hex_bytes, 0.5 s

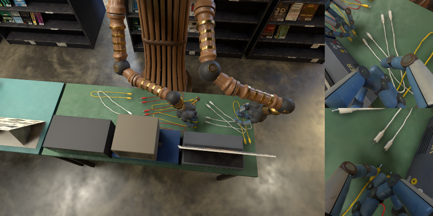R 184 1229 465, 52 83 -18, -29 -2 -96, 21, tips 0 -18 175, -25 0 113, 0 23 179, 9 0 161. L 432 1126 454, -56 82 15, 27 0 96, 21, tips 0 19 176, -25 0 114, 0 -22 179, 12 0 157. Base. Camera 2061, -2 91 41, 100 3 0

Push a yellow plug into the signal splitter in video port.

7DF7FC82D83E7F67F7E44800800800800800800800800800800800800800800800800800800E44800800800800800800800800800800800800800800800
